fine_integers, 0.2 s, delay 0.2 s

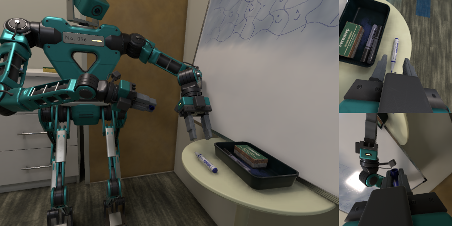R 395 207 758, 2 96 -28, -50 -23 -83, 18. L 545 322 693, 62 -3 -79, -4 -100 0, 42. Camera 1036 1 891, -89 39 -23, 38 92 7
39532,20659,75785,-18019,4941,3455,1825,54506,32238,69262,29536,-628,10236,4247

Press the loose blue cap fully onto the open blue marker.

38766,20821,75997,-17831,4591,3362,117,54501,32256,69209,29535,-604,10230,4247
